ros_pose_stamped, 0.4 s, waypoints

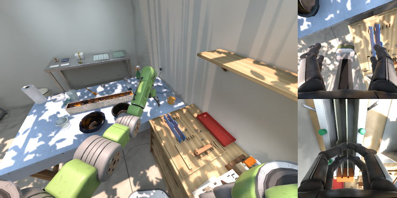R 124 -685 147, 0 0 -100, -35 94 0, 0, tips 19 -6 146, 18 7 145, -18 7 146, -18 -6 146. L 635 -38 293, 0 0 -100, 0 -100 0, 126, tips 18 74 147, 18 -74 147, -18 -74 147, -18 74 147. Base. Camera 116 -8 832, 73 -4 -68, -6 -100 0
right_pose: {position: {x: 0.1241, y: -0.6849, z: 0.1469}, orientation: {x: -0.180, y: 0.984, z: -0.001, w: 0.000}}
right_gripper: {position: 0.0000}
right_thumb: {thumb_x: 0.0186, thumb_y: -0.0062, thumb_z: 0.1459}
right_index: {index_x: 0.0184, index_y: 0.0069, index_z: 0.1455}
right_middle: {middle_x: -0.0184, middle_y: 0.0066, middle_z: 0.1458}
right_ring: {ring_x: -0.0184, ring_y: -0.0065, ring_z: 0.1457}
left_pose: {position: {x: 0.6353, y: -0.0379, z: 0.2932}, orientation: {x: -1.000, y: 0.000, z: 0.001, w: 0.001}}
left_gripper: {position: 0.1261}
left_thumb: {thumb_x: 0.0184, thumb_y: 0.0740, thumb_z: 0.1466}
left_index: {index_x: 0.0184, index_y: -0.0741, index_z: 0.1465}
left_middle: {middle_x: -0.0184, middle_y: -0.0741, middle_z: 0.1465}
left_ring: {ring_x: -0.0184, ring_y: 0.0741, ring_z: 0.1465}
base: {forward: 0.0000, left: 0.0000, turn_left: 0.000}

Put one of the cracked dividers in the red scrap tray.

right_pose: {position: {x: 0.1243, y: -0.6851, z: 0.1577}, orientation: {x: -0.180, y: 0.984, z: -0.001, w: 0.000}}
right_thumb: {thumb_x: 0.0186, thumb_y: 0.0097, thumb_z: 0.1375}
right_index: {index_x: 0.0184, index_y: -0.0164, index_z: 0.1328}
right_middle: {middle_x: -0.0184, middle_y: -0.0181, middle_z: 0.1322}
right_ring: {ring_x: -0.0184, ring_y: 0.0154, ring_z: 0.1332}
left_pose: {position: {x: 0.6351, y: -0.0375, z: 0.2932}, orientation: {x: -1.000, y: 0.000, z: 0.000, w: 0.000}}
